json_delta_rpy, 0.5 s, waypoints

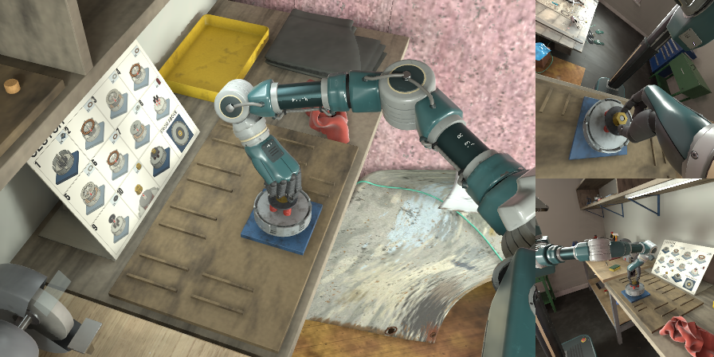R 521 -320 113, -2 0 -100, -93 37 2, 10, tips 9 30 124, 16 68 126, 7 43 68, -9 40 60, -21 40 55. Base. Camera 246 503 1084, 24 -64 -73, -94 -35 0

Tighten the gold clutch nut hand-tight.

{"arm": {"position": {"x": -4.0, "y": 2.3, "z": 44.2}, "rotation": {"roll": -0.2, "pitch": -0.4, "yaw": 3.5}, "grip": 0.34, "thumb": {"thumb_x": 4.1, "thumb_y": -18.0, "thumb_z": 0.0}, "index": {"index_x": -0.4, "index_y": 16.1, "index_z": -1.1}, "middle": {"middle_x": 0.0, "middle_y": 0.0, "middle_z": 4.3}, "ring": {"ring_x": 0.0, "ring_y": 0.5, "ring_z": 2.6}, "little": {"little_x": 0.5, "little_y": -0.5, "little_z": 2.6}}, "base": {"forward": 0.0, "left": 0.1, "turn_left": 0.0}}
